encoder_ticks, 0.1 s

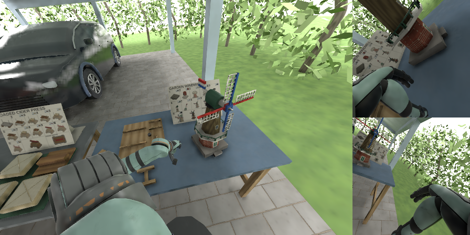R joints -30 58 38 115 128 -65 -16, 330 -438 241, 21 35 -91, 87 35 34, 75, tips 13 -4 105, 18 83 105, 4 83 105. L joints -18 38 2 129 34 -79 56, 334 392 74, 3 11 -99, -96 -26 -6, 56, tips 12 -5 105, 18 -73 106, 4 -73 106. Torso joints 251. Base. Head 48 36. Camera 110 64 667, 47 60 -65, 74 -67 -9
1709,2704,2480,3359,3499,1307,1866,75,13,-4,105,18,83,105,4,83,105,1841,2484,2076,3518,2433,1149,2685,56,12,-5,105,18,-73,106,4,-73,106,251,0,0,2048,2594,2458

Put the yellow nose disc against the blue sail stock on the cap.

1709,2704,2480,3359,3498,1307,1867,75,13,-4,105,18,82,105,4,83,105,1801,2553,2147,3445,2520,1261,2623,56,12,-5,105,18,-73,106,4,-73,106,251,0,0,2048,2593,2458
